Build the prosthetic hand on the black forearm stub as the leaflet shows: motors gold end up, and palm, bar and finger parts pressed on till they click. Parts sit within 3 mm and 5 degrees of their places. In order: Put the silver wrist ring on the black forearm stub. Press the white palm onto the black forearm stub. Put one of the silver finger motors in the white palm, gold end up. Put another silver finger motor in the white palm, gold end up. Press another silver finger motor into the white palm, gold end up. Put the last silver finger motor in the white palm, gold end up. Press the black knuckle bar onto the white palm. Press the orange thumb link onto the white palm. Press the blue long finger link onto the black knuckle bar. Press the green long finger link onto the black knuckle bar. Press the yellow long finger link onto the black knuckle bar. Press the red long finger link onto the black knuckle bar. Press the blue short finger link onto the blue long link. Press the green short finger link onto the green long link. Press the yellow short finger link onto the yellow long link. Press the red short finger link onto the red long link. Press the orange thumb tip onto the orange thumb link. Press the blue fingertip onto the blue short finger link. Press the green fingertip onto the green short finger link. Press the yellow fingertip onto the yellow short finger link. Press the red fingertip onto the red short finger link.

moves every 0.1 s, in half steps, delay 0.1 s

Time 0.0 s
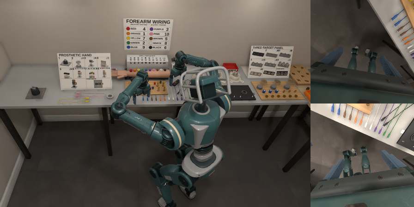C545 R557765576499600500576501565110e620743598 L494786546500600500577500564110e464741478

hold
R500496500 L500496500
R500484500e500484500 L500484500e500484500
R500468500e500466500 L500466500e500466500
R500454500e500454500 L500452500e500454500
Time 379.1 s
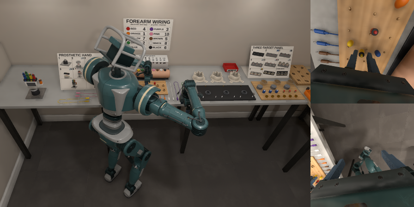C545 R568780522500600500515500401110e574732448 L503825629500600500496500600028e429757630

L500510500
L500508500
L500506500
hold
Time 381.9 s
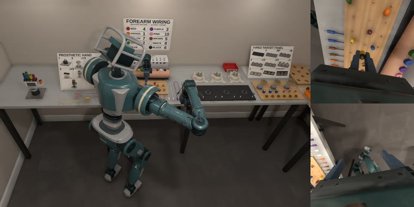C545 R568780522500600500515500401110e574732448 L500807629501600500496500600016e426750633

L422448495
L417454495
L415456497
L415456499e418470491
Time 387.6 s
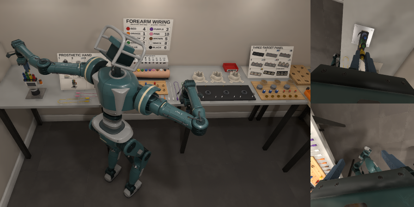C545 R568780522500600500515500401110e574731448 L281775600500600500492500600016e339728553

hold
L500502500
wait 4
L500502500
hold
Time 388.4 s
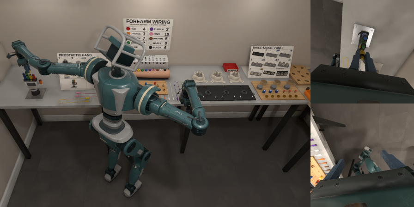C545 R568780522500600500515500401110e574731448 L281777600500600500492500600016e339729553

L501504499
L501506499
L500508500
L500506500
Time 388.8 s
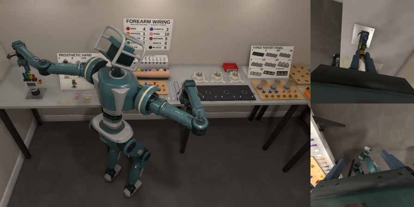C545 R568780522500600500515500401110e574731448 L281778600500600500492500600016e339729553

L501506501
L500506500
L500506500
L500508500
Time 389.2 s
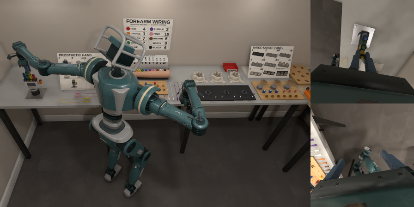C545 R568780522500600501515500401110e574731448 L281779600500600500492500600016e339730553

L500512500
L499502501
hold
hold
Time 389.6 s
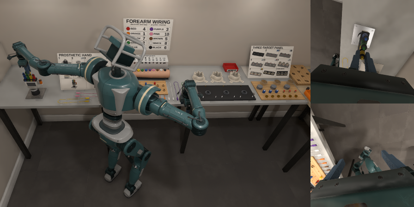C545 R568780522500600500515500401110e574731448 L281779600500600500492500600016e339730553

L501498501
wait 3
L501500501
hold
L503502500
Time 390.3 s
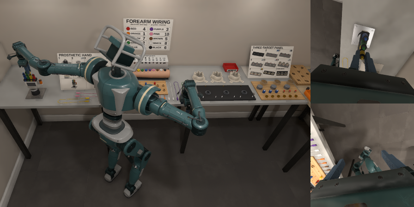C545 R568780522500600501515500401110e574731448 L281779600500600500492500600016e339730553

L503504500
L501506501
L501506501
L501506501
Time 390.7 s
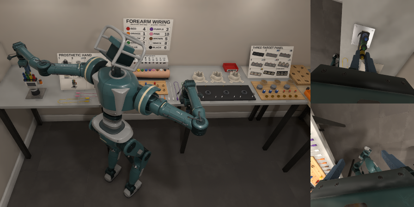C545 R568780522500600501515500401110e574731448 L281780600500600500492500600016e339730552

L501506501
L501506501
L501506501
L501506501
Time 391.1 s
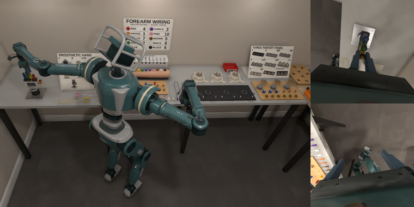C545 R568780522500600501515500401110e574731448 L281781600500600500492500600016e339730552

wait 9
L503502503
hold
hold
hold
L501500501
hold
hold
hold
hold
hold
L503498500
hold
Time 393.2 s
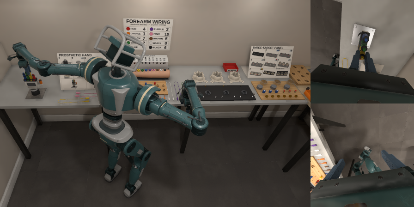C545 R568780522500600501515500401110e574731448 L281781600500600500492500600016e339730552

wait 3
L501496501
hold
hold
L500498500
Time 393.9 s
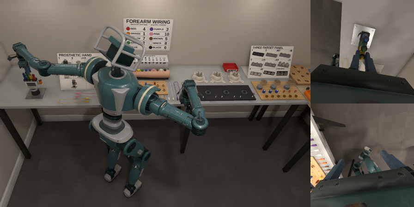C545 R568780522500600500515500401110e574731448 L281781600500600500492500600016e339730552

hold
hold
hold
L500500500
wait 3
L500500500500500500515
L500500500500500500512
hold
hold
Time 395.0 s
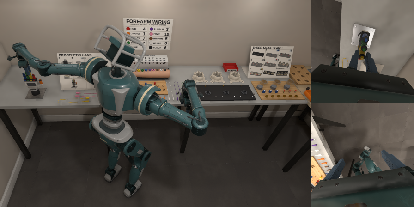C545 R568780522500600500515500401110e574731448 L281781600500600500492500600026e339730553

hold
hold
L500492500
L501484501
L501478501
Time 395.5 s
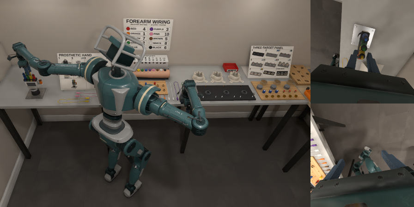C545 R568780522500600500515500401110e574731448 L281780600500600500492500600028e339730553

L501476501
L500478500
L500482500
L503476500
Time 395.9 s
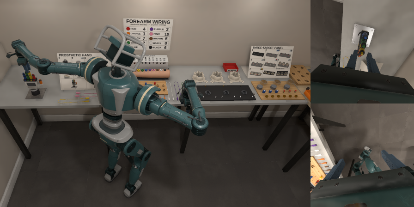C545 R568780522500600500515500401110e574731448 L281775600500600500492500600028e339728553

L510468501
L531466506
L554470512
L575482516
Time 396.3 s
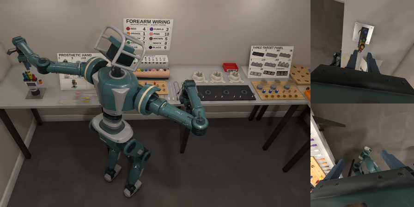C545 R568780522500600500515500401110e574731448 L285769601500600500492500600028e339725551

L588494520e505510459
L593502523
L595504525
L596506526
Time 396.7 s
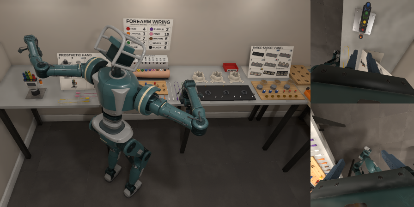C545 R568780522500600500515500401110e574732448 L304767605500600500492500600028e341725542

L596506526
L593506526e500512494
L593504526
L593506529
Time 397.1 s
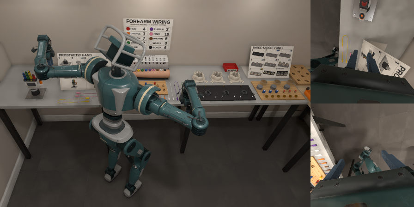C545 R568780522500600500515500401110e574731448 L324768610500600500492500600028e341727538

L593508529
L592506530
L590506529e494504531
L589508530
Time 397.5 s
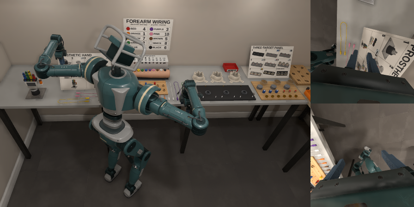C545 R568780522500600500515500401110e574731448 L344770616500600500492500600028e341726542

L587508532
L590508532
L593510529e495502558
L595508527
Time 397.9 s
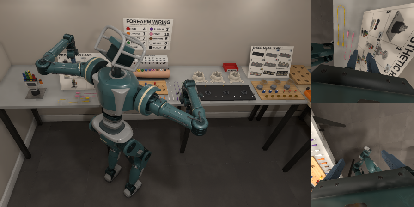C545 R568780522500600501515500401110e574732448 L363771623500600500492500600028e339726551

L595508525
L595508519
L593510515
L593514512499502499500e511508576
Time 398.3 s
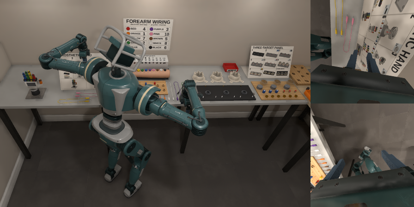C545 R568780522500600500515500401110e574732448 L384773627500600500492500600028e339726565

L593516509
L592518508501502499500
L593520506
L593518506500502500500
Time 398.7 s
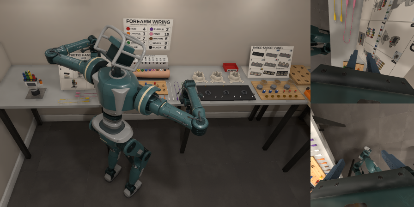C545 R568780522500600500515500401110e574732448 L403777629500600500493500600028e343727582

L596516506
L595514505501502499500
L596516503501502499500
L595518502
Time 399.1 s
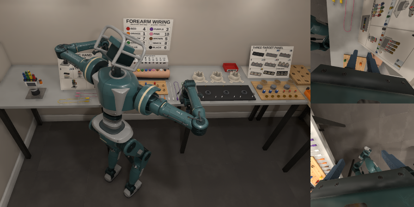C545 R568780522500600500515500401110e574732448 L424780630500600500494500600028e352730601

L595520502499502499500
L595520505e579518571
L593522506500502500500
L590526506
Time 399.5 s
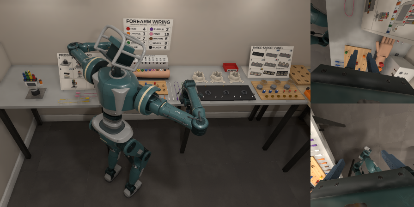C545 R568780522500600500515500401110e574731448 L444785631500600499495501600028e368735618

L588534503501502499500
L585540503
L585544503
L582548503
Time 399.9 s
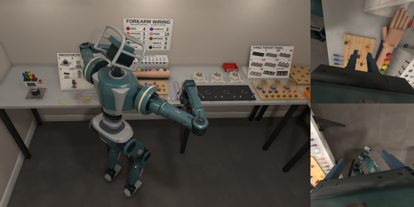C545 R568780522500600500515500401110e574731448 L463792632500600500496500600028e386740629

L579552503
L578554502e576522515
L574556500
L558562502
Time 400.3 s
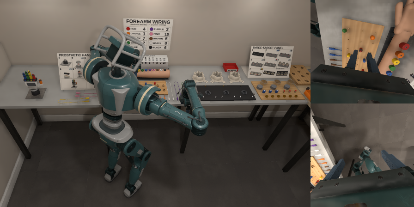C545 R568780522500600500515500401110e574732448 L480804632500600500496500600028e403746633

L537566500
L516558502
L503542503
L501524501
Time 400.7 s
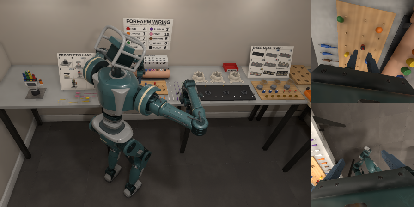C545 R568780522500600501515500401110e574732448 L487816632500600500496500600028e413752633

hold
L500500500
hold
hold
